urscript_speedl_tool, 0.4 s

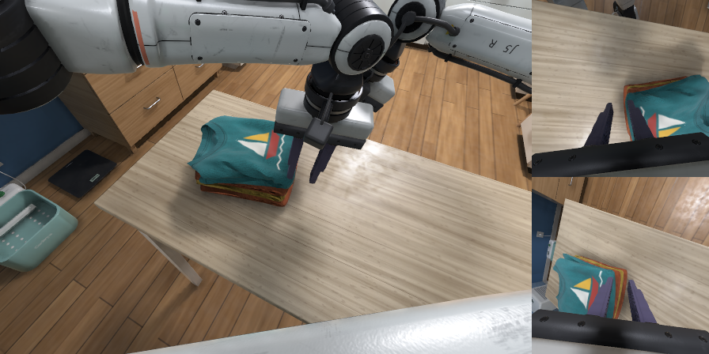R 101 375 407, -41 91 10, 89 42 -18, 32. L 70 374 282, -7 100 6, -98 -8 19, 32. Base. Head -8 54. Camera 1278, 0 81 59, 100 0 0

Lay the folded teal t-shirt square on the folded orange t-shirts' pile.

speedl(in_tool([0.003, -0.012, -0.121, 0.00, -0.01, 0.01]), a=5) # right
rq_move(175) # right
speedl(in_tool([-0.006, -0.029, -0.111, 0.31, 0.00, -0.02]), a=5) # left
rq_move(175) # left
set_base([0.000, 0.000, 0.000])
set_head([0.00, 0.00])
